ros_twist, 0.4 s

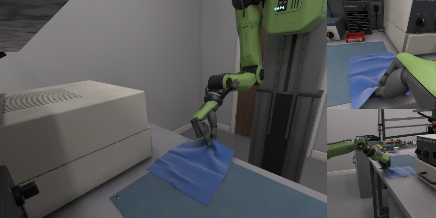R 502 -66 902, 23 47 -85, 89 -46 -2, 0, tips 14 38 125, 17 51 126, 6 45 65, -10 42 57. Camera 915 188 1182, -63 -71 -32, -73 68 -7

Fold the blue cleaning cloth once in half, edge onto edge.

twist: {linear: {x: -0.009, y: 0.002, z: -0.014}, angular: {x: 0.00, y: 0.00, z: 0.00}}
gripper: {position: 0.000}
thumb: {thumb_x: 0.000, thumb_y: 0.000, thumb_z: 0.000}
index: {index_x: 0.000, index_y: 0.000, index_z: 0.000}
middle: {middle_x: 0.000, middle_y: 0.000, middle_z: 0.000}
ring: {ring_x: 0.000, ring_y: 0.000, ring_z: 0.000}
